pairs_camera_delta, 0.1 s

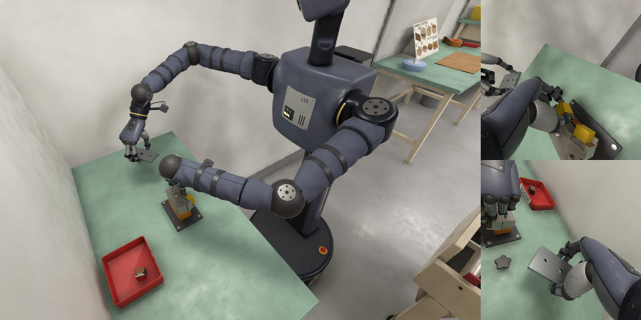R -372 -22 910, 1 74 68, -37 63 -68, 46, tips 15 16 124, 24 77 125, 6 77 125, -10 43 56, -22 42 51. L -208 97 859, -4 75 66, 29 64 -71, 8, tips 18 -32 124, 17 -65 125, 7 -45 62, -10 -43 56, -22 -42 51. Base. Camera 737, -1 -74 -68

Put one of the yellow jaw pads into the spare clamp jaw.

R: position x=+0 y=+0 z=+0 grip=-15 thumb thumb_x=+1 thumb_y=+24 thumb_z=-5 index index_x=-1 index_y=-12 index_z=-2 middle middle_x=+0 middle_y=-11 middle_z=-3 ring ring_x=+0 ring_y=-1 ring_z=+0 little little_x=+1 little_y=-1 little_z=+1 | L: position x=+0 y=+2 z=+2 grip=-8 thumb thumb_x=+2 thumb_y=-26 thumb_z=-10 index index_x=+3 index_y=+27 index_z=-11 middle middle_x=+0 middle_y=+1 middle_z=+1 ring ring_x=+0 ring_y=+1 ring_z=+0 little little_x=+0 little_y=+0 little_z=+0 | base forward=+0 left=+0 turn_left=+0.0
